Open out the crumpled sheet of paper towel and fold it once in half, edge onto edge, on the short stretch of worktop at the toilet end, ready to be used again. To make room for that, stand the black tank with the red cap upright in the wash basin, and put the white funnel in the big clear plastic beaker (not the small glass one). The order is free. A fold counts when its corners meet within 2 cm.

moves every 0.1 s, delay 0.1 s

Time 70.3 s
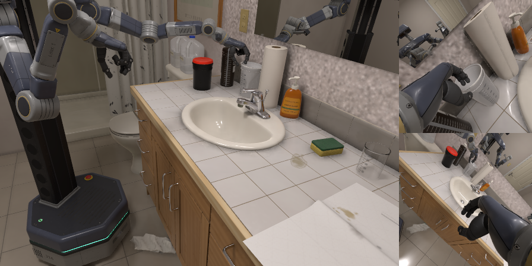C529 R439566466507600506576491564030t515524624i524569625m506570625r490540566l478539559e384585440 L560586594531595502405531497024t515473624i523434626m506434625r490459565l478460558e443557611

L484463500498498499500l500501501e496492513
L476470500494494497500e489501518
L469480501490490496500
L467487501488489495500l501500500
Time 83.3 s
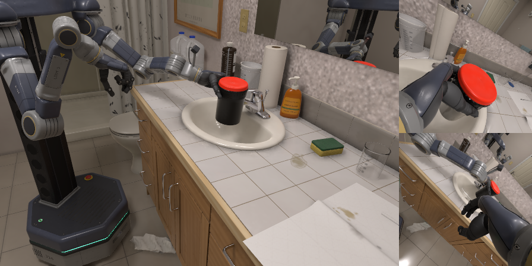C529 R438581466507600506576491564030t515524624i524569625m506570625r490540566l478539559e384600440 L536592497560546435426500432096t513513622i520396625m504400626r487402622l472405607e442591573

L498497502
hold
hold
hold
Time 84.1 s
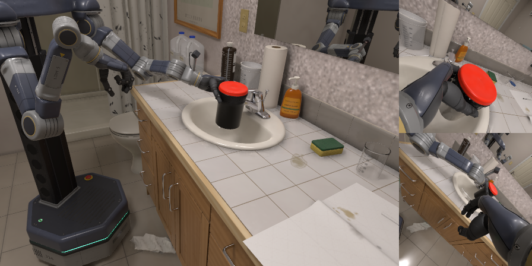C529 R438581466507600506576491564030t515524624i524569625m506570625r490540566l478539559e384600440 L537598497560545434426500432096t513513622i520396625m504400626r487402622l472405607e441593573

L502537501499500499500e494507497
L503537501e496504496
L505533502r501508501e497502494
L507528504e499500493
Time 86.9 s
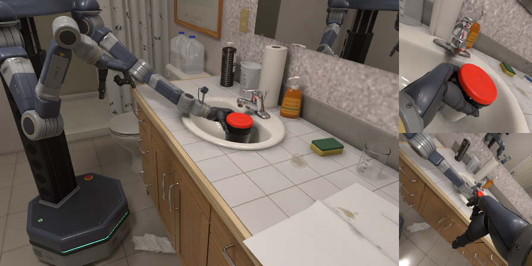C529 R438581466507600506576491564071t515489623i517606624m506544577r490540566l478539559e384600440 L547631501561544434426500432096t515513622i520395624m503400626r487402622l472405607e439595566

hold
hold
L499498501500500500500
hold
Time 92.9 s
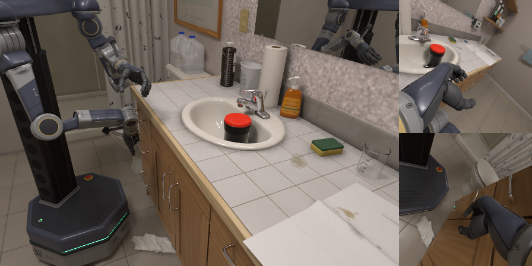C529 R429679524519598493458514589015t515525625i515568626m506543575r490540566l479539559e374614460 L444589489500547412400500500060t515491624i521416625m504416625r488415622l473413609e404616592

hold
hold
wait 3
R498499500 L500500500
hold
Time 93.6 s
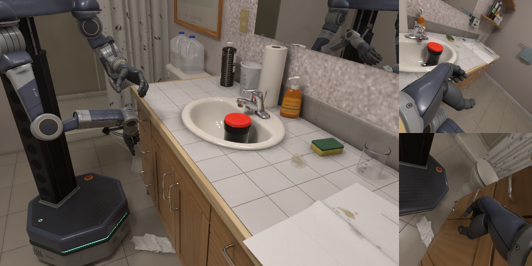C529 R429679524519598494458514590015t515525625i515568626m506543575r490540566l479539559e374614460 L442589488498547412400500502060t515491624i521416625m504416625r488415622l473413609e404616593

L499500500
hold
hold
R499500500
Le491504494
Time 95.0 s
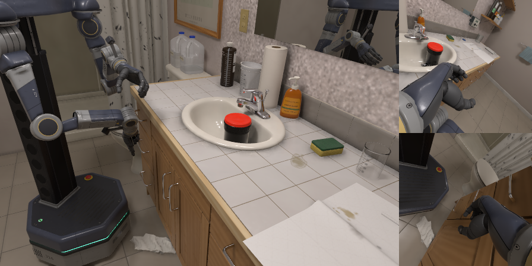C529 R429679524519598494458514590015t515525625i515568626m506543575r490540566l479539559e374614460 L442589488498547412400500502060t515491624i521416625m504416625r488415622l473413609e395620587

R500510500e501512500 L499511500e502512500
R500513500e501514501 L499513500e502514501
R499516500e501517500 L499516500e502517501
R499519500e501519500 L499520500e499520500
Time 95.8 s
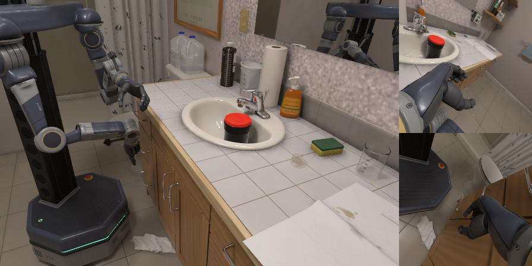C529 R429694524518598493458514590015t515525625i515568626m506543575r490540566l479539559e374628460 L442604488498547412400500502060t515491624i521416625m504416625r488415622l473413609e391634586

R500519500e501520500 L498519500e502520500
R499519500e501520500 L499519500e503520501
R499519500e500520500 L499519500e502520501
R499520500e500520501 L499520501e499520500
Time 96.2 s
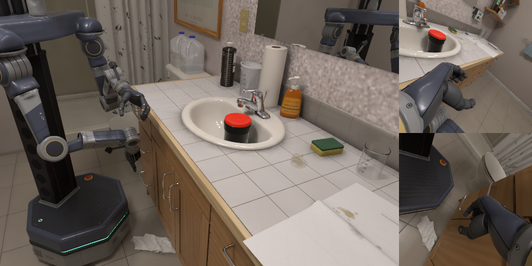C529 R429704524518598493458514590015t515525625i515568626m506543575r490540566l479539559e374637459 L442614488498547412400500502060t515491624i521416625m504416625r488415622l473413609e391643586

R499519500e501520500 L499519501e502520501
R500519500e501520500 L499520500e502520501
R500520500e501520501 L499521500e498521499
R499520500e501520501 L499520500e500520500
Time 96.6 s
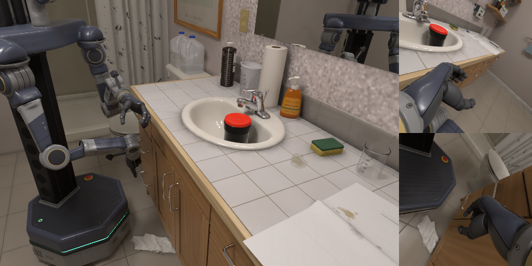C529 R429713524518598494458514590015t515525625i515568626m506543575r490540566l479539559e374646459 L442623488498547412400500502060t515491624i521416625m504416625r488415622l473413609e391652586

R499519500e501520500 L499519500e502519501
R499519500e501520500 L499519500e503519501
R500518500e501520500 L499518500e503520501
R500520500e501520501 L499520501e498520499
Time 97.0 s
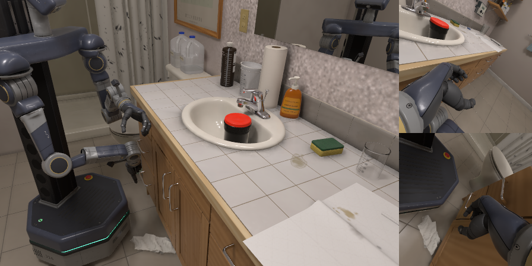C529 R428722524518598493458514590015t515525625i515568626m506543575r490540566l479539559e374655459 L442632488498547412400500502060t515491624i521416625m504416625r488415622l473413609e391661586

R500520500e501520501 L499521501e498520500
R499520500e501520500 L499520500e501520500
R499519500e501520500 L500519500e503520500
R500518500e500520500 L499519500e504520501
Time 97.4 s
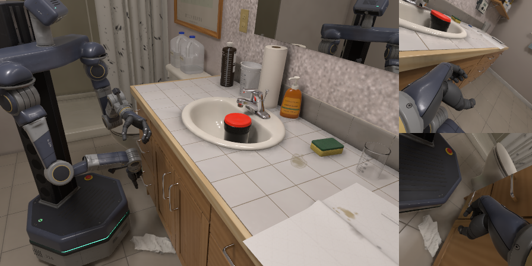C529 R429731524518598493458514590015t515525625i515568626m506543575r490540566l479539559e374664460 L442641488498547412400500502060t515491624i521416625m504416625r488415622l473413609e390670586

R500520500e501520501 L499520500e500520500
R499521500e501520501 L499520500e498520500
R499519500e500520500 L499519500e500520500
R499518500e500520500 L499518500e503520501
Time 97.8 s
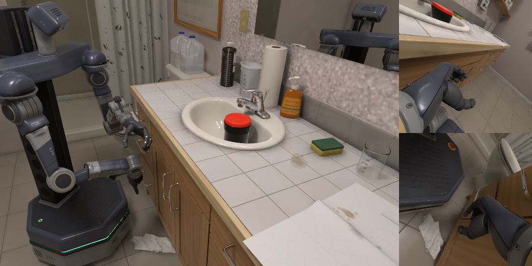C529 R429740524518598493458514590015t515525625i515568626m506543575r490540566l479539559e374672460 L442650488498547412400500502060t515491624i521416625m504416625r488415622l473413609e390679586

R499520500e501520500 L499519501e501520500
R500521500e501520500 L499521501e498521500
R500519500e501520500 L499520500e502520501
R500518500e501520500 L499519500e503520501
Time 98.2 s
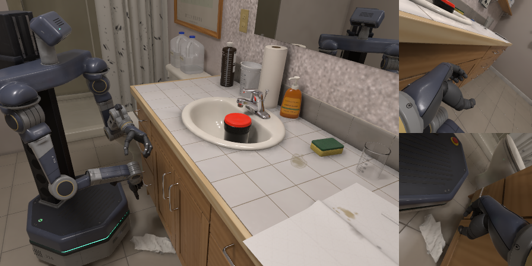C529 R429749524518598493458514590015t515525625i515568626m506543575r490540566l479539559e374681459 L442658488498547412400500502060t515491624i521416625m504416625r488415622l473413609e390688586

R500519500e500520500 L500519500e502520500
R500520500e500520501 L500519500e501520500
R499521500e500520501 L499520500e498520500
R499519500e500520500 L499520501e500520501
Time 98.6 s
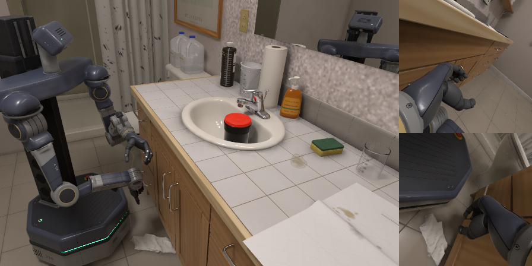C529 R429757524518598494458514590015t515525625i515568626m506543575r490540566l479539559e374690460 L442667488498547412400500502060t515491624i521416625m504416625r488415622l473413609e391697586

R499518500e501520500 L499519500e503520501
R500519500e501520500 L499520500e501520500
R500520500e501520500 L499520500e500520500
R500520500e501520500 L500519500e501520500
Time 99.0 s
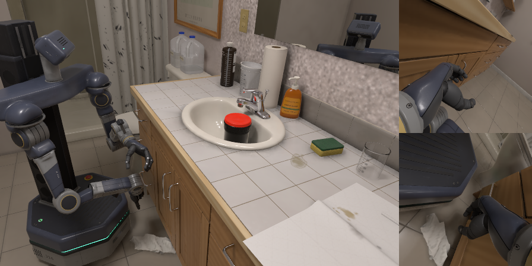C529 R429766524518598493458514590015t515525625i515568626m506543575r490540566l479539559e374699459 L442676488498547412400500502060t515491624i521416625m504416625r488415622l473413609e391706586

R500519500e500520500 L500519500e502520500
R500518500e500520500 L499518500e505519502
R499515500e500520500 L499515501e511518503
R499512500e500517499 L499512501e513515502
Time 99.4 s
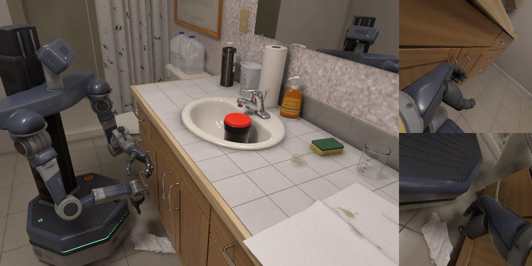C529 R429775524518598494458514590015t515525625i515568626m506543575r490540566l479539559e374708459 L442685488498547412400500502060t515491624i521416625m504416625r488415622l473413609e392715586

R500509500e501511500 L499508500e507511501
R500505500e501505500 L499505499e501506500
Re501502501 Le499502500
L500501500
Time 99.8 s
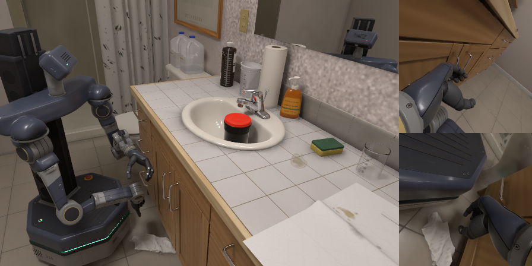C529 R429779524518598493458514590015t515525625i515568626m506543575r490540566l479539559e374714459 L442689488498547412400500502060t515491624i521416625m504416625r488415622l473413609e395719587

hold
hold
hold
R500502500 L499502500e500502500
R500507500e501507500 L499507500e500507500
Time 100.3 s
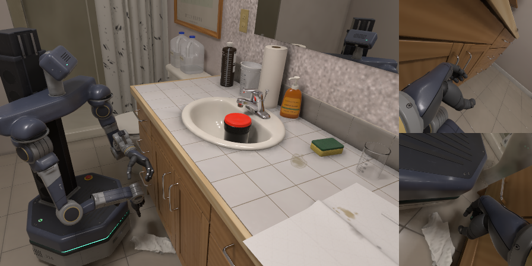C529 R428779524519598494458514590015t515525625i515568626m506543575r490540566l479539559e374714459 L442689488498547412400500502060t515491624i521416625m504416625r488415622l473413609e395720587

R500514500e501514500 L500514500e500514500
R500521500e501519501 L500521500e495520499
R500526500e501521501 L499526500e485523497
R499525500e500521501 L499524500e487523497
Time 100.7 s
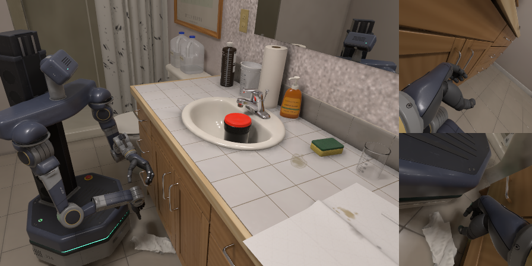C529 R429785524518598493458514590015t515525625i515568626m506543575r490540566l479539559e374719459 L442695488498547412400499502060t515491624i521416625m504416625r488415622l473413609e394725587

R499520500e500520500 L499520501e497521499
R500519500e500520500 L499520500e501520501
R500519500e501520501 L500520500e501520501
R500519500e501520501 L500519500e501520500
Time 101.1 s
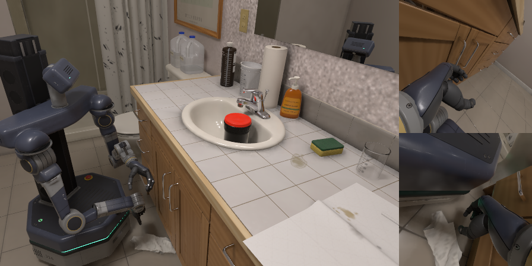C529 R429795524519598493458514590015t515525625i515568626m506543575r490540566l479539559e374728459 L442705488498547412400500502060t515491624i521416625m504416625r488415622l473413609e390735586

R500519500e501520500 L499519500e502520500
R500516500e500520499 L499515500e512518503
R500508500e500515499 L500508501e517512504
Le510505502
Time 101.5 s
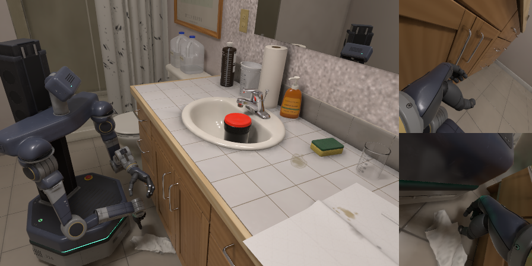C529 R429804524518598494458514590015t515525625i515568626m506543575r490540566l479539559e374737459 L442713488498547412400500502060t515491624i521416625m504416625r488415622l473413609e393743586

hold
hold
hold
R500501501499499499500t501501500i500499500
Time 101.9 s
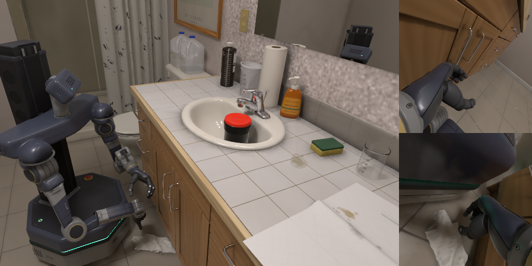C529 R429804524519598493458514590015t515525625i515568626m506543575r490540566l479539559e374739459 L442714488498547412400500502060t515491624i521416625m504416625r488415622l473413609e395745587

R503507504496499498500t501500500
R506515507493499497500
R509522511490499495500
R510527513488498494500
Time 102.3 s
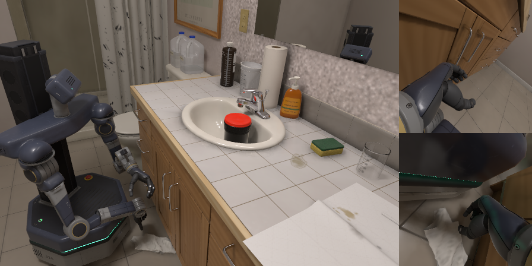C529 R430807525521597488457520588015t515526625i515567626m506543575r490540566l479539559e378738461 L442714488498547412400500502060t515491624i521416625m504416625r488415622l473413609e395745587

R510527511490498495500i500501500
R508526507493498496500
R504525502496499497500
R502522498
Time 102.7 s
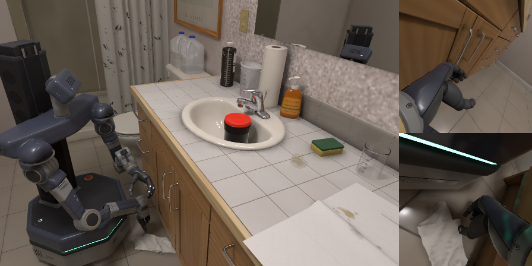C529 R434819529529592474457536583015t515526625i515568626m506543575r490540566l479539559e387735470 L442714488498547412400500502060t515491624i521416625m504416625r488415622l473413609e395745587

R503515493
R504507490
R503504491t500505500i500496500
Rt500506500
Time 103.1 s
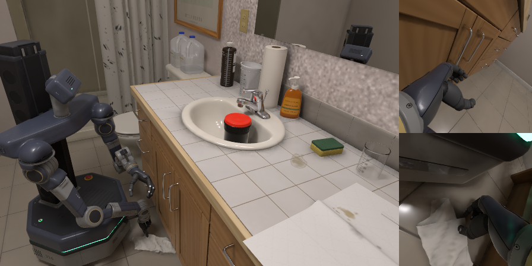C529 R436825528530592474457537582015t515526625i515568625m506543575r490540566l479539559e387734472 L442714488498547412400500502060t515491624i521416625m504416625r488415622l473413609e395745587

Rt500506500i500495500
Rt499506499i500496500
Rt499505500i500495500
Rt500505500
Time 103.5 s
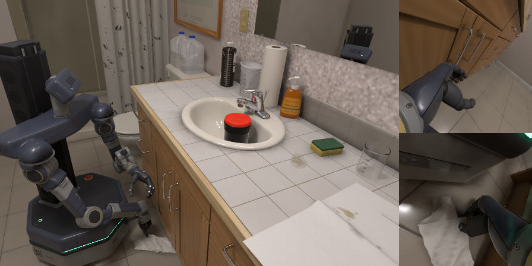C529 R436826527530592474457537582006t515533625i515563625m506543574r490540566l479539559e387735472 L442714488498547412400500502060t515491624i521416625m504416625r488415622l473413609e395745587

Rt500504500i500496500
Rt500505500i500496500
Rt500505500i501496500
Rt500505500i501495500
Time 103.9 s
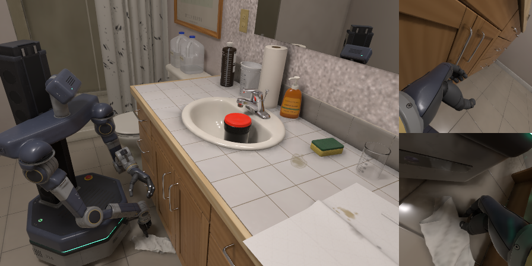C529 R436826527530592474457537582000t515538625i516558625m506543574r490540566l479539559e387735472 L442714488498547412400500502060t515491624i521416625m504416625r488415622l473413609e395745587

Rt500506500i500496500
Ri500495500
Rt500506499i501494499
Rt500505498i501496499
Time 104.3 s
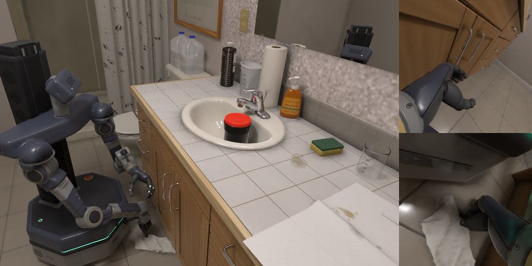C529 R436826527530592473457538582000t515541626i516555626m506543574r490540566l479539559e387735472 L442714488498547412400500502060t515491624i521416625m504416625r488415622l473413609e395745587

Rt501512497i502490497m500500498r500500499l500500499
Rt501517495i502485495m500500497r500500497l500500497
Rt501518494i502484494m500500497
Ri503484494m500500497r500500497l501501497
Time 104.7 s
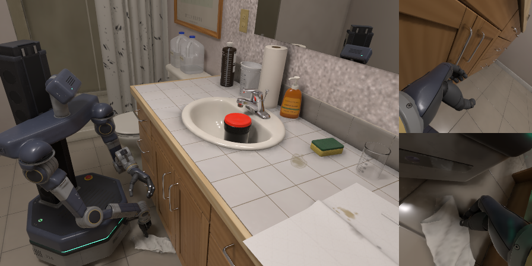C529 R436826526530592473457538582000t515541626i516554626m506543573r490540565l479539558e387735472 L442714488498547412400500502060t515491624i521416625m504416625r488415622l473413609e395745587

Rm500500497r500500497
Rm500500497r500500497l501501498
Rm500500497r500500497l500500498
Rm500500497r500500497l500500498
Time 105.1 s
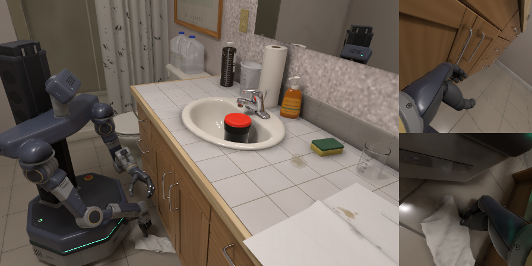C529 R436826527530592473457538582000t515542626i517554626m506544569r490540561l479540555e387735472 L442714488498547412400500502060t515491624i521416625m504416625r488415622l473413609e395745587

R499499499m500500497l500500498
R498491497503501502500m500500497r500501498l500501498
R498483496506502503500m500500497
R498478496508503503500t501515495i502486495m500501498l500501499
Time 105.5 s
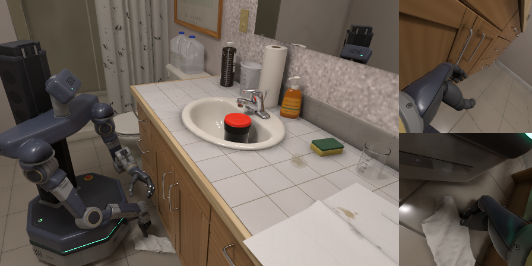C529 R436825526529592475457536583000t515542626i517554626m506544565r490540558l479541552e386735471 L442714488498547412400500502060t515491624i521416625m504416625r488415622l473413609e395745587

R498476495508504503500t501512497i501489497r499501499
R497477493508504504500t501511497m500501501r499502500l500500501
R497478491508505504500t501512496i501488496e488503486
R496479489507508504500t501514496i502488496
